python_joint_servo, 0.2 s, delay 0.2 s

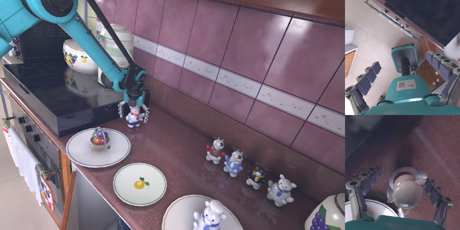R joints 36 54 135 7 76 -27, 598 -556 43, 27 -5 -96, -18 -98 0, 103. L joints -26 19 108 0 90 26, 503 -56 291, 0 0 -100, 0 -100 0, 116. Torso joints 206. Camera -249 -570 560, 86 -17 -48, -9 -98 20
right.servo_j([0.632, 0.935, 2.358, 0.124, 1.320, -0.468])
right.gripper.move(0.103)
left.servo_j([-0.460, 0.324, 1.882, -0.001, 1.570, 0.460])
left.gripper.move(0.116)
torso.move(0.206)

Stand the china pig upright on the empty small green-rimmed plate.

right.servo_j([0.635, 0.936, 2.361, 0.128, 1.317, -0.471])
right.gripper.move(0.053)
